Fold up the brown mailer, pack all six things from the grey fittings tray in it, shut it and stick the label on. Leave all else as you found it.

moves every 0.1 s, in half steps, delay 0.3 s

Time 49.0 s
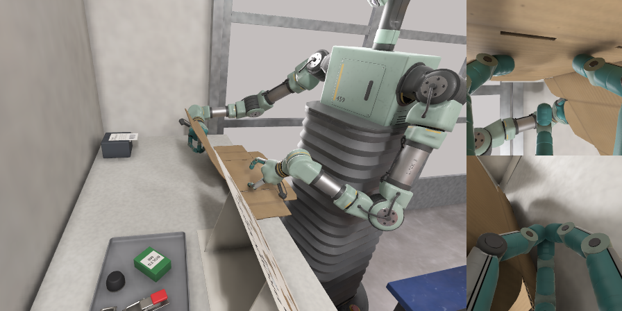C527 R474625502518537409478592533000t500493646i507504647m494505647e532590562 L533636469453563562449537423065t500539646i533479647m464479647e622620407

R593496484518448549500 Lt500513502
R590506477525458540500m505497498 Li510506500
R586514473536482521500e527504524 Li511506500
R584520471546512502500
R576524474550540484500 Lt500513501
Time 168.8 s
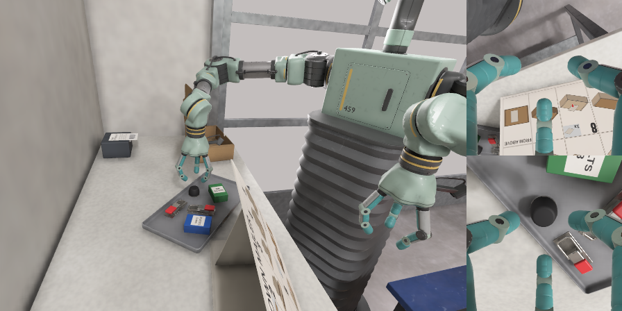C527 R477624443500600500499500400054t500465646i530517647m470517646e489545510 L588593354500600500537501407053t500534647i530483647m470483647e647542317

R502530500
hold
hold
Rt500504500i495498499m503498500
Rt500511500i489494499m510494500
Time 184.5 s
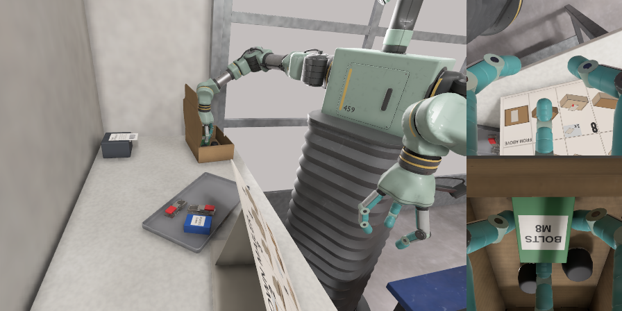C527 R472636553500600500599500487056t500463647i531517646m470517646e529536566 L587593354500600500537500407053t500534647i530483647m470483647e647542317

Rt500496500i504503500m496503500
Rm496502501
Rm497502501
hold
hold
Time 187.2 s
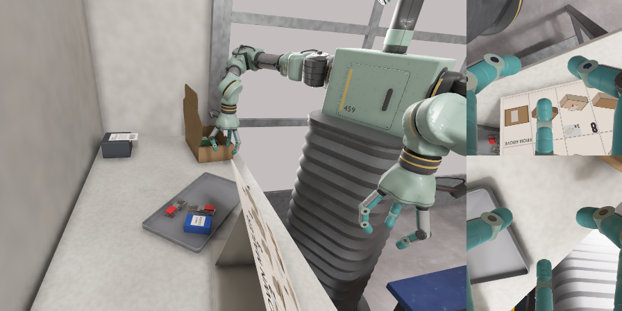C527 R502616486500600501594500535069t500458647i537522647m463521647e514535555 L588593354500600500537500407053t500534647i530483647m470483647e647542317

R489496345498470500500
R484496348500470500500
R481496353500470500500
R477496358498468500500
R476498362498468500500
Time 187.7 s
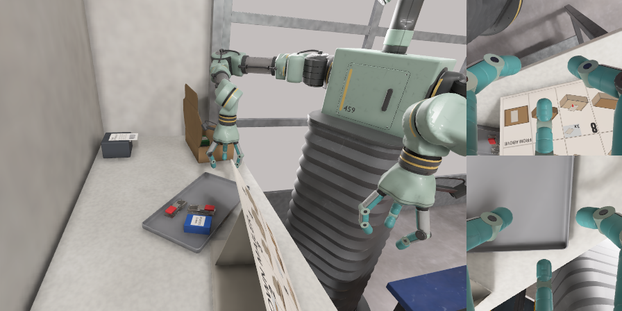C527 R501616454500600500584500555069t500458647i537522647m463521647e493539525 L588593354500600500537500407053t500534647i530483647m470483647e647542317

R474500371498468500500
R473500377498468500500
R473502387498468502500
R475502395498470502500
R477504407498474502500
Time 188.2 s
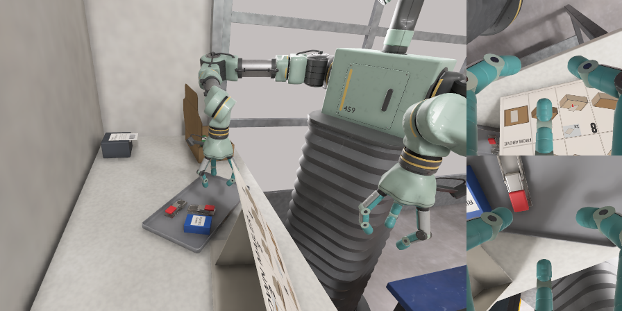C527 R495616426501600500570499572069t500458647i537522647m463521647e486540496 L588593354500600500537500407053t500534647i530483647m470483647e647542317

R477506417500480500500
R483512434500488500500
R486516450
R492512471
R497506486
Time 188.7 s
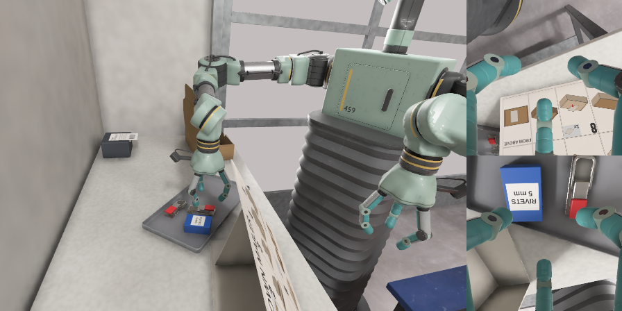C527 R489617405500600500555499584069t500458647i537522647m463521647e487540475 L588593354500600500537501407053t500534647i530483647m470483647e647542317

hold
hold
hold
hold
hold
R501498504
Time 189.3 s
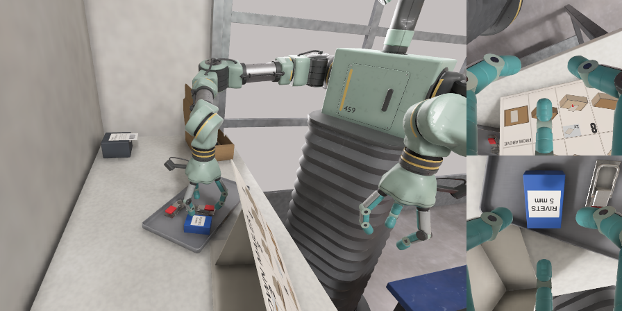C527 R488619400500600500554500584069t500458647i537522647m463521647e488542468 L588593354500600500537501407053t500534647i530483647m470483647e647542317

hold
hold
R501498504
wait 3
R500520502
R500542502498498500500
R500564502
R498570502
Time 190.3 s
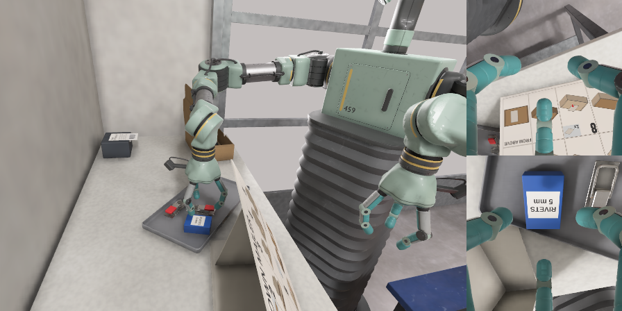C527 R488620400500600500554500584069t500458647i537522647m463521647e488542469 L588593354500600500537501407053t500534647i530483647m470483647e647542317

R500562502
R500550502
R500530502
hold
hold
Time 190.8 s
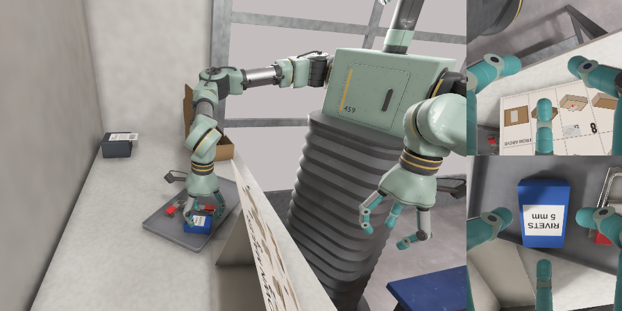C527 R487631400500600500553500585069t500458647i537522647m463521647e489549468 L588593354500600500537501407053t500534647i530483647m470483647e647542317

Rt500504500i496498500m504498500
Rt500512500i489494500m511494500
Rt500512500i489494500
Rt500505500i496497500m504498500
Rt500503498i495496497m505497497
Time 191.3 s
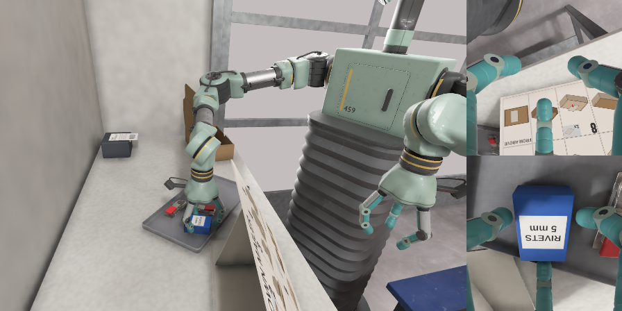C527 R487635400500600500553500585068t500458647i536521647m463521647e490552467 L588593354500600500537501407053t500534647i530483647m470483647e647542317

Rt500508496i488492494m512493495
R502496502t500512496i484490493m516491494
R502484502m514492495
R502470502i486492495
R502452502
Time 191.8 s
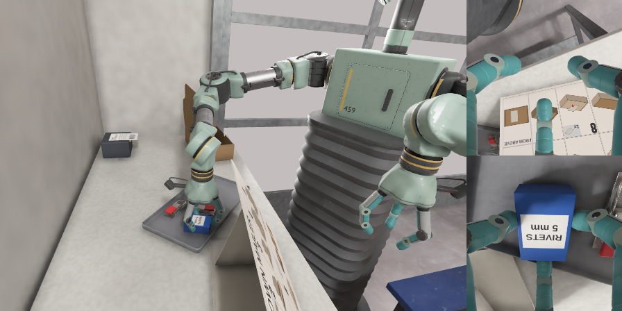C527 R487635400500600500553500585055t500464646i531518646m470518646e490552467 L588593354500600500537501407053t500534647i530483647m470483647e647542317

R502438502i486491495
R500426502
R501424504
R501442504
hold
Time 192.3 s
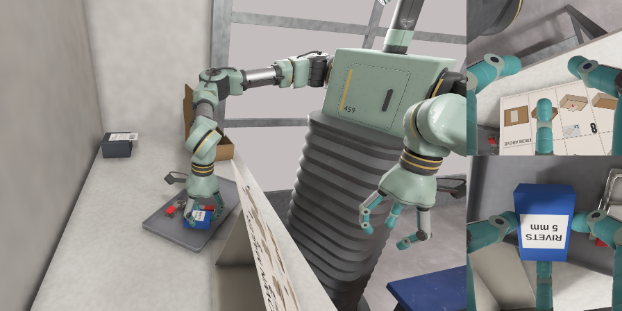C527 R487629400500600499553500585054t500465646i530518646m470517646e489548468 L588593354500600500537501407053t500534647i530483647m470483647e647542317

R502486502
hold
hold
hold
R512478540500490500500
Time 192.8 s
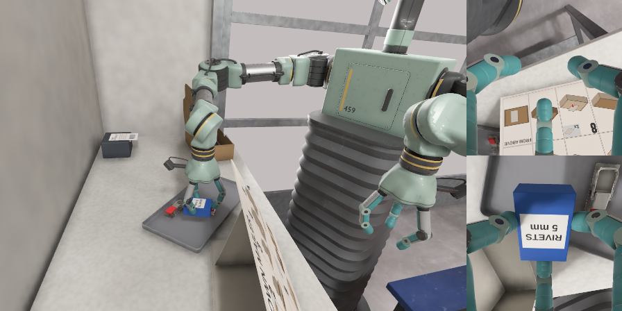C527 R487620401500600499553501585054t500465646i530518646m470517646e488542469 L588593354500600500537501407053t500534647i530483647m470483647e647542317

R522460581500478500500
R533454622500458502500
R538460639500442500500
R540472649500430500500
R539480653500426500500
R537486656500424500500
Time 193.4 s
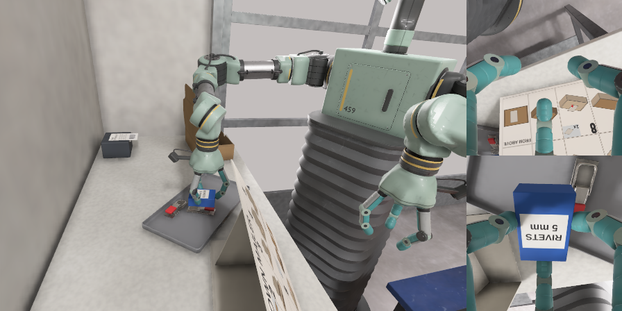C527 R490615410500600500544501590054t500465646i530518646m470517646e486539479 L588593354500600501537501407053t500534647i530483647m470483647e647542317

R536490658502424500500
R532490661502424500500
R528492662502424500500i487490496m513491496
R523492663502426500500
R517492664502426500500
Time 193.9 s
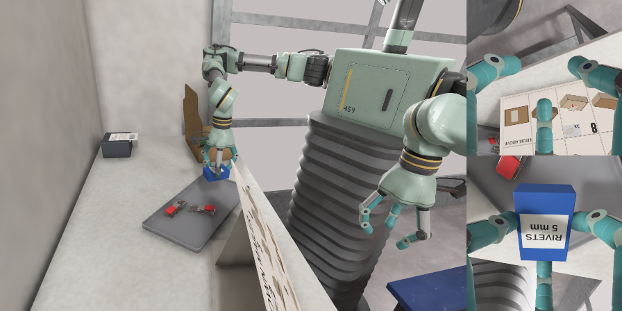C527 R498611441499600499495501600054t500465646i530518646m470517646e488533509 L588593354500600500537501407053t500534647i530483647m470483647e647542317

R508494662502424500500
R499494659502424500500
R488496655502424500500
R477496651502424500500e630534617
R468496643500422500500
